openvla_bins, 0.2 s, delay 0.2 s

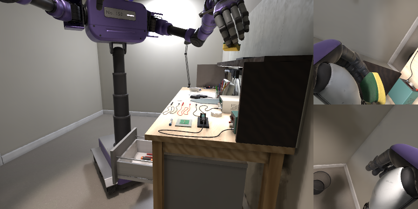R -203 -421 659, 1 97 23, 51 19 -84, 168, tips 26 -18 216, 37 182 218, 7 183 219, -22 184 213, -49 181 180. L 367 -308 831, 32 95 4, 43 -18 88, 75, tips 26 -30 218, 37 -131 220, 7 -131 219, -21 -125 213, -48 -128 191. Camera 674, -1 -97 -23

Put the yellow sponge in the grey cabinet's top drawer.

128 128 128 128 128 128 255 128 128 128 128 128 128 128 128 128 128 128 128 128 128 128 93 141 141 127 114 128 90 128 128 128 128 128 128 128 128 128 128 128 128 128 128 128
